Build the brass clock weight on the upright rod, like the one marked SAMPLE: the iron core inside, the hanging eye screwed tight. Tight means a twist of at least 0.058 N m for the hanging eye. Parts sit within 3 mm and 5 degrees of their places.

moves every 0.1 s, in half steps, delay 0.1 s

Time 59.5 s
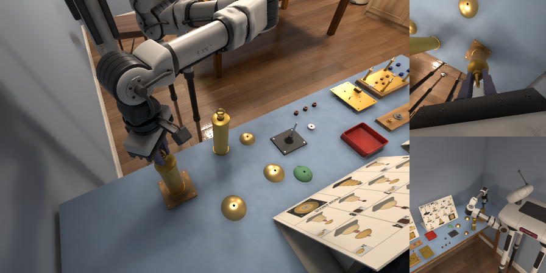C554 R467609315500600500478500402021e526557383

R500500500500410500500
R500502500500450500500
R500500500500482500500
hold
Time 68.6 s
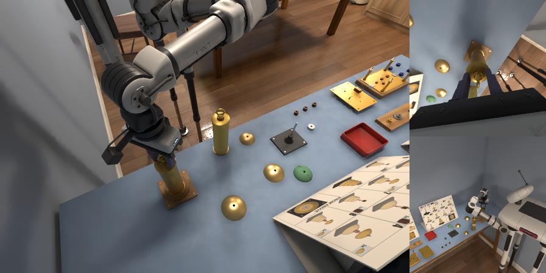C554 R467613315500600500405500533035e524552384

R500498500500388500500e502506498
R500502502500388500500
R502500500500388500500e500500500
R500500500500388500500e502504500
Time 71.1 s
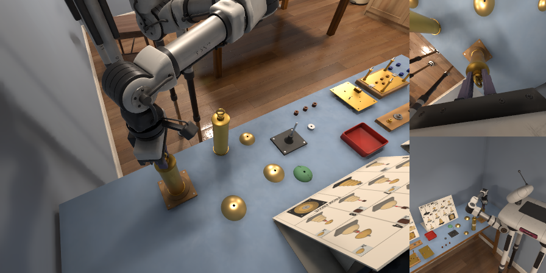C554 R467613315500600500491500400020e524552384

R500500500500620500500
R500500500500620500500
R500500500500618498500
R500500500500620500500
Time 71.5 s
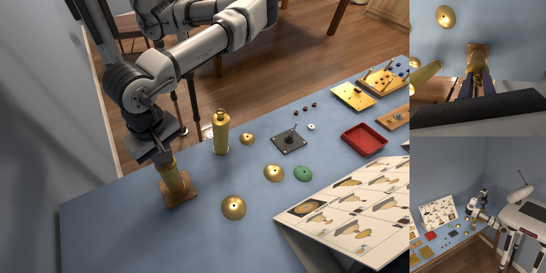C554 R467613315499600500421500439020e526558383

R500500500500620500500
R500500500500620500500e503530492
R500500500500618500500
R500500500500620500500
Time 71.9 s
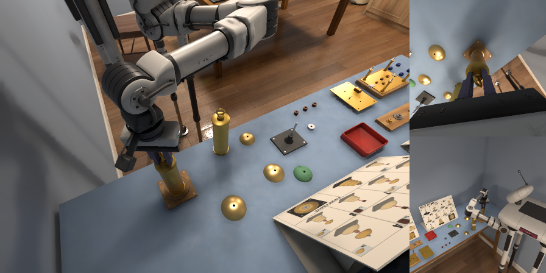C554 R467613315500600500401500516020e526563382

R500500500500620500500
R500500500500620500500
R500500500500620500500
R500500500500620500500
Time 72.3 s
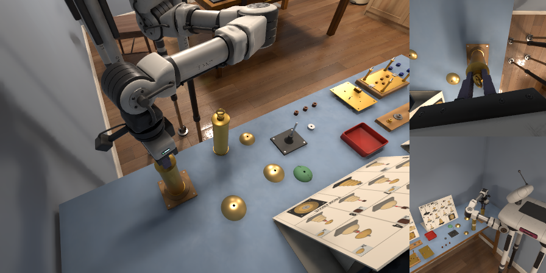C554 R466613314500600501445500583020e526567381

R500500500500620500500e500502500
R500500500500618500500e500490502
R500500500500618500500
R502500500500620500500
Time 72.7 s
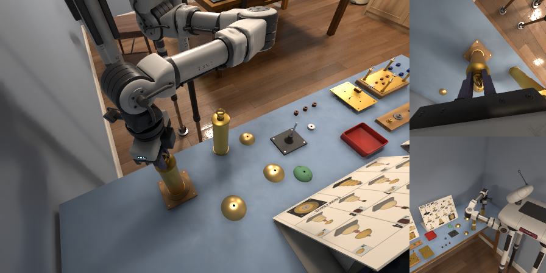C554 R466613315500600500523500597020e526568381

R502500500500620500500
R500500500500620500500e500500500
R500500500500620500500e500482504
R500500500500620500500
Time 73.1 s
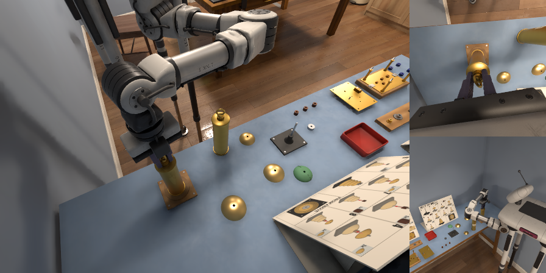C554 R466613315500600500587500549020e527570380

R500500500500620500500
R500500500500620500500
R500500500500604500500
R500500500500562500500
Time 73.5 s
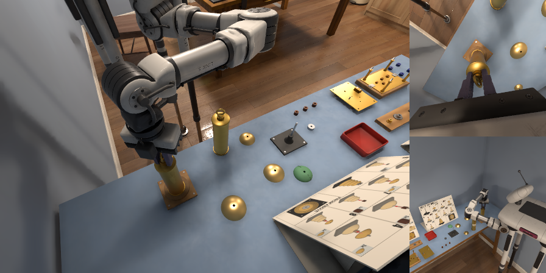C554 R466613315500600500595500469020e527570381

R500500500500524500500
hold
hold
R500500500500500500515
